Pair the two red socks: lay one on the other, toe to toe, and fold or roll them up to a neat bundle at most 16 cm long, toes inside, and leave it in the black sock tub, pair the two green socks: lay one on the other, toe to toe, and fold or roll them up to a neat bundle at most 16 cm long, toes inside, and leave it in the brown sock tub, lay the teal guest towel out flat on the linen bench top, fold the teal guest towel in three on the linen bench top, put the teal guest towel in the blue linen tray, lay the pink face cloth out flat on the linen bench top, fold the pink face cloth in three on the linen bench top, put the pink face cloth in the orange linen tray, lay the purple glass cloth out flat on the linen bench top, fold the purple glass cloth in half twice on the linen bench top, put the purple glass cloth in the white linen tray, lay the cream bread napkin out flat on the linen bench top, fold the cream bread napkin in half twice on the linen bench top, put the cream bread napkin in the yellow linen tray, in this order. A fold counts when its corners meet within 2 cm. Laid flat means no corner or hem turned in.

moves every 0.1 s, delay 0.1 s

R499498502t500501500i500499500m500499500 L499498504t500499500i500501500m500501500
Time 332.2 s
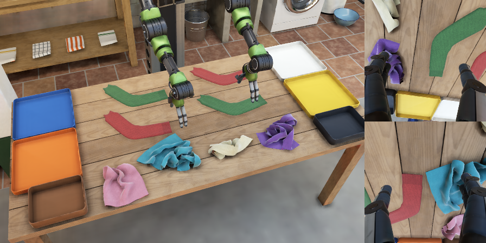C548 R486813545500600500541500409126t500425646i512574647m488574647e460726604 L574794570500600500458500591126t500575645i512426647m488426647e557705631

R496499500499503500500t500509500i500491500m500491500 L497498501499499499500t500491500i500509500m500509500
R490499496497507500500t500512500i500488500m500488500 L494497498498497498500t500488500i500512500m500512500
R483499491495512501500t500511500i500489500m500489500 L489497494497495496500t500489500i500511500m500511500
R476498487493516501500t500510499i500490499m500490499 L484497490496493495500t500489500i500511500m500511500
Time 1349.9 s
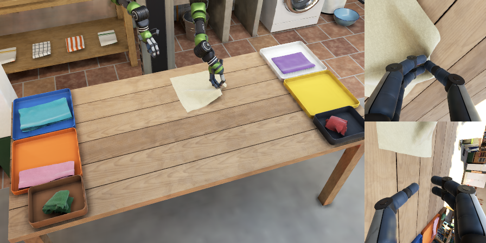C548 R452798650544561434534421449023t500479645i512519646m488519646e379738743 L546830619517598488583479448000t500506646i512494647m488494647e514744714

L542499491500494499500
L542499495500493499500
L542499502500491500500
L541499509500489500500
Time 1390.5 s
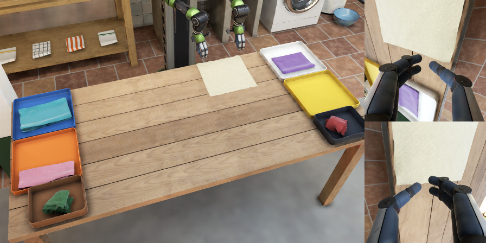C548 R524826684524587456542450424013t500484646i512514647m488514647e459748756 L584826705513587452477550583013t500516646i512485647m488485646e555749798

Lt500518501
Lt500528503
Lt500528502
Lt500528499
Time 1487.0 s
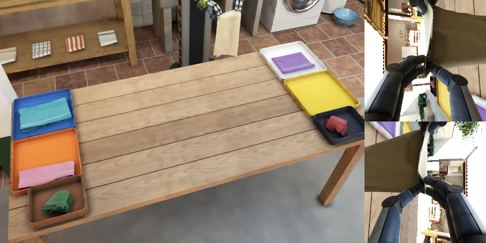C548 R545767705573522436517403485000t500489645i512505647m488504647e465752813 L575766715478523405505597522000t500509645i512494647m488495647e582751849

hold
hold
hold
hold
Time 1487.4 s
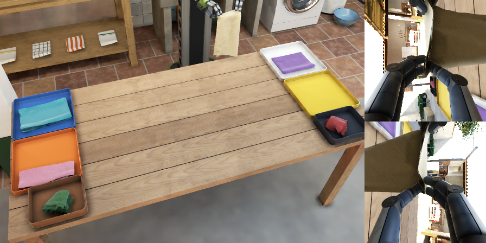C548 R545767705573522436517403485000t500489645i512505647m488504647e465752813 L575766715478523405505597522000t500509645i512494647m488495647e582751849

hold
R500499501501500501500 L500499501502500499500
R500499500503500503500 L500499500504500499500
R501499499505500505500 L500498499506501498500
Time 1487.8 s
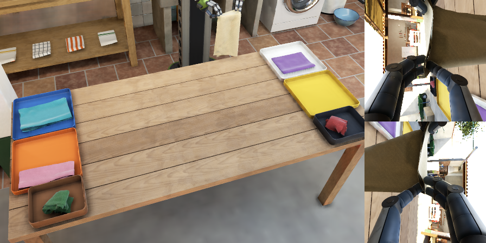C548 R545767705573523436517403485000t500489645i512505647m488504647e466752812 L575766715478523405505597522000t500509645i512494647m488495647e582751849

R501499498506500507500 L500499498509501498500
R501498497507500508500 L500499496510500498500
R501498496507500509500 L501498495511500497500
R502498495507500509500 L501498495511500497500
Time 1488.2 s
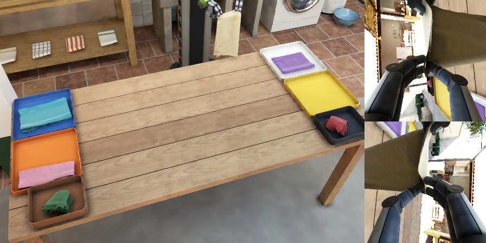C548 R546767705571531437523405479000t500489645i512505647m488504647e467753808 L575766715478531408507595530000t500509645i512494647m488495647e583752844

R502499495508500509500 L502498495511500497500
R502499494508500508500 L502499494511500497500
R502499493508500508500 L502500493511500497500
R502500493507500508500 L502500493511500498500
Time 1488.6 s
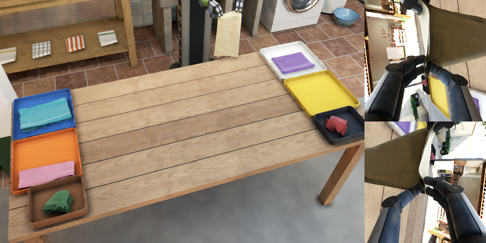C548 R546767703568543440532410471000t500489645i512505647m488504647e472754801 L576766713479543412510590542000t500509646i512494647m488495647e583754836

R502501493506500508500 L502500493510500498500
R501501494505500506500 L502500494508500498500
R501500495504500505500 L502500495506500498500
R500499498503500503500 L501500498
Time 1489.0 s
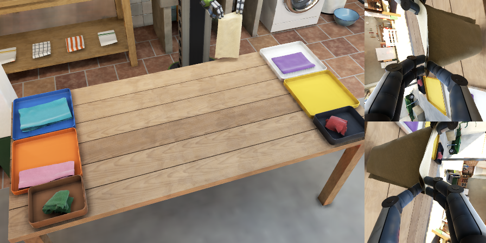C548 R547768700564553444540415465000t500489645i512505647m488504647e476755794 L577766710480553417512585552000t500509646i512494647m488495647e584755827

hold
hold
Lt500496498i500504498m500504498
Lt500495498i500505498m500505498
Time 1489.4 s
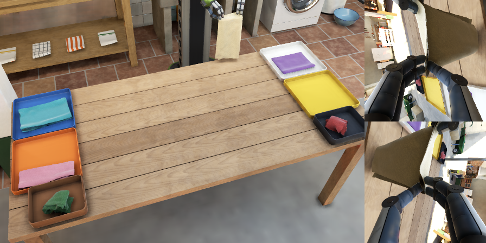C548 R547768700562556445542417463000t500489645i512505647m488504647e477755791 L577767709481556419513583554000t500509646i512494647m488495647e584755824

Lt500494498
Li500506498m500506498
Lt500493497
Lt500492496i500507497m500507497
hold
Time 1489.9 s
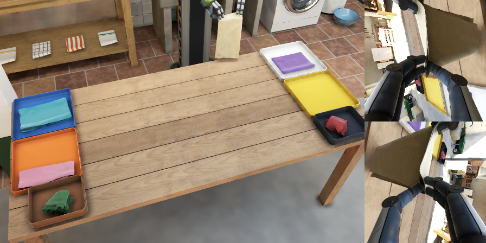C548 R547768700562556445542417463000t500489645i512505647m488504647e478755791 L577767709481556419513583554000t500509646i512494647m488496647e584755824

hold
Lt500492497
hold
hold
hold
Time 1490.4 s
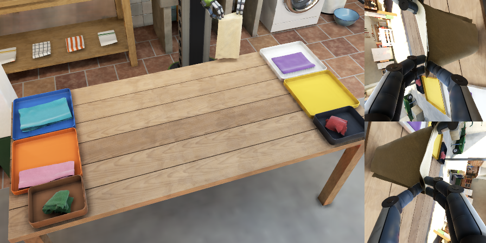C548 R547768700562556445542417463000t500489645i512505647m488504647e477755791 L577767709481556419513583554000t500509645i512494647m488496647e584755824

hold
hold
hold
R500504500 L500504501501500500500
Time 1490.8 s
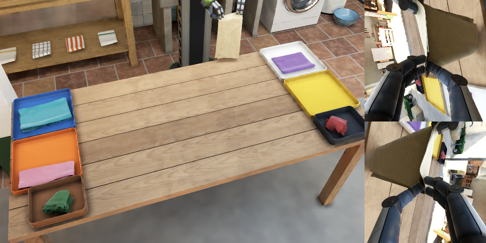C548 R547768700562556445542417463000t500489645i512505647m488504647e477755791 L577767709481556419513583554000t500509645i512494647m488496647e584755824

R500510499501500501500 L500509500
R501515498501500502500 L501515498502500499500
R501518495502500502500 L502518495503500499500
R503519490502500503500 L504519490504500499500
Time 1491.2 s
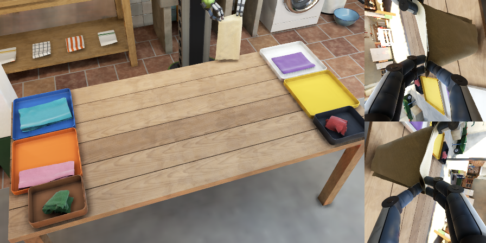C548 R548771699562557446543418462000t500489645i512505647m488504647e478755791 L577770709481557420513582556000t500509645i512494647m488496647e584755824

R505520484503500504500 L505519484504500499500
R506521479503500504500 L507520479505500499500
R507521474503500504500 L508522475505500499500
R508522473503500503500 L509522473505500499500
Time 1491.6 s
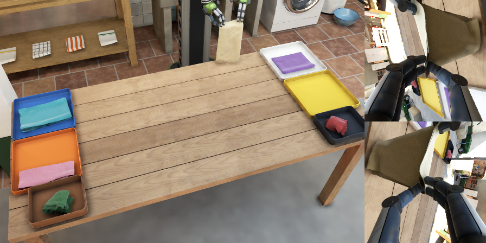C548 R549778694560561448546421460000t500489645i512505647m488504647e480755787 L579777703482561423514579559000t500509645i512494647m488496647e584755819

R509521472503500503500 L509522472504500499500
R509522472503500503500 L510522472503500499500
R509522472502500503500 L509522472503500499500
R508522472 L509522472
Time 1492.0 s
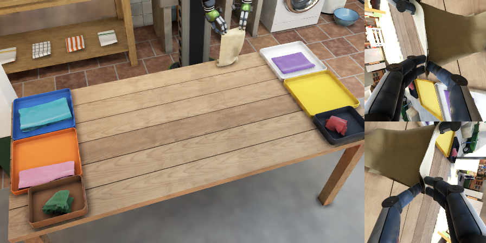C548 R552785684557565450549424457000t500489645i512506647m488504647e485754779 L582784694482564426514576563000t500509645i512494647m488496647e584754810

R508522472501500502500 L509522472502500499500
R508522472 L509522472
R508522472 L509522473501499499500
R508522472 L509523473
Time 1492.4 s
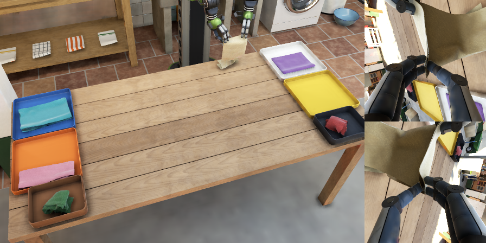C548 R555793675556566451550425456000t500489645i512505647m488504647e490752770 L585792684482566427515575565000t500509645i512494647m488496647e585752801

R508523472 L509523473
R508524473 L509523473
R508524473499500499500 L510523473499500500500
R508523473 L510523473
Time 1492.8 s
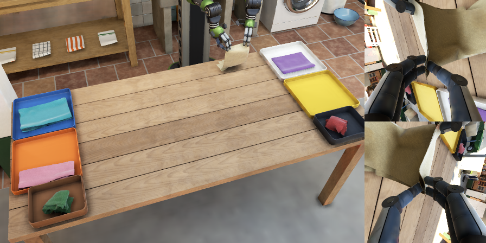C548 R558801666556567451550425456000t500489645i512505647m488504647e494749762 L588800675483567427515575565000t500509645i512494647m488496647e586750792

R508523473 L510523474498500500500
R507522474499500499500 L509521475
R506520477 L508519477498500500500
R505516482499500499500 L506516481
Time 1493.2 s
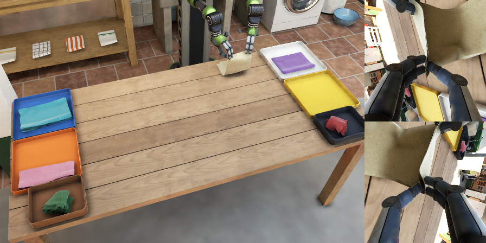C548 R561809657557565451549424457000t500489645i512506647m488504647e498745754 L591807666483565426515576564000t500509645i512494647m488496647e588746783

R504512486 L505513486
R503508490 L504509491499500500500
R502505493499500500500 L503505494
L501503497
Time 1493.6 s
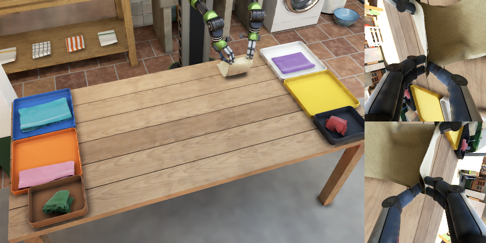C548 R563813652558565450549424457000t500489645i512506647m488504647e500741747 L592811661482564426515576563000t500509645i512494647m488496647e589743776

R500501499
hold
hold
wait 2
R499498501 L500498501
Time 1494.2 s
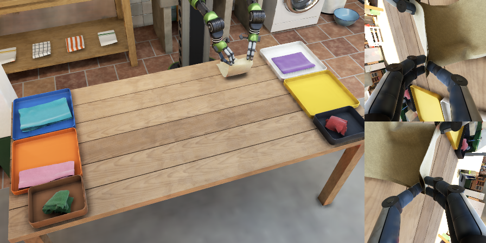C548 R563814651558564450549424458000t500489645i512506647m488504647e501740746 L592812660482564425515577563000t500509645i512494647m488496647e589742775

Re500507500 Le500507500
Re499514502 Le500514501
Re498521503 Le500520503
Re498524503 Le500523503
Re498525503 Le500524502
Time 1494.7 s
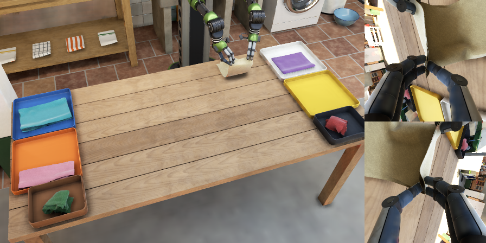C548 R563813651558564450549424458000t500489645i512506647m488504647e501744747 L592812660482564425515577563000t500509645i512494647m488496647e589745776

Re499525502 Le500524502
Re499522501 Le500522501
R500500501e500518500 Le500518500
L501500502
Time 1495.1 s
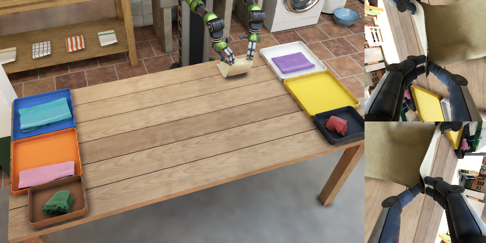C548 R563813651558565450549424458000t500489645i512506647m488504647e500752748 L592812660482564425515577563000t500509645i512494647m488496647e589753777

hold
hold
L500499501
hold
hold
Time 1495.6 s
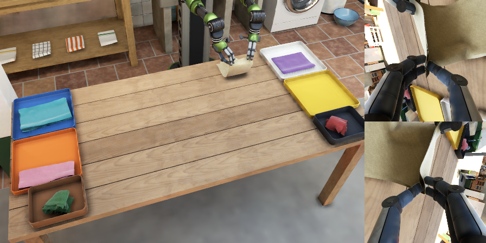C548 R563813651558564450549424458000t500489645i512506647m488504647e500755748 L593812661482564425515577563000t500509645i512494647m488496647e589756777

R500498498 L501499498
R501498495 L503498495
R502497490501500501500 L505498490501500500500
R503497486 L506497487502500499500
R504496483501501502500 L506497484
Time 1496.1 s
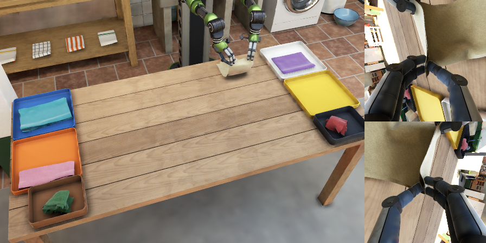C548 R564813649558565450549424457000t500489645i512506647m488504647e501754747 L593812659482564426515576563000t500509645i512494647m488496647e590755775

R504497483501501502500 L507497484502500499500
R504497483m500494497 L507497483502499499500
R504498483501500501500 L507497483
R504498483501500501500 L507498483502500499500
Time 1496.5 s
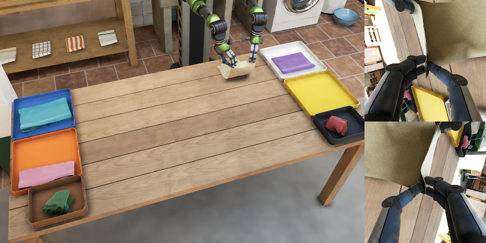C548 R565813644556566450550425456000t500489645i512506647m488504647e504749740 L595811653483566427515575564000t500509645i512494647m488496647e591751768

R504498483501500501500 L507499483
R504499484 L507499484
R503499485 L506499486501500500500
R502499488500500501500 L505498489
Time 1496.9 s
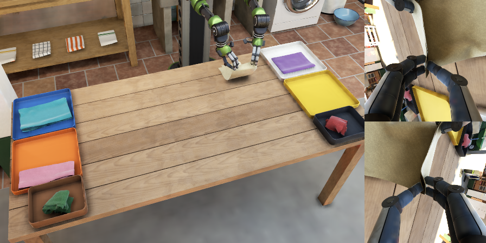C548 R567813638556567451550426455000t500489645i512506647m488504647e507743733 L597812647483567428516574566000t500509645i512494647m488496647e592745761

R501498491 L503498492
R500498495
hold
hold
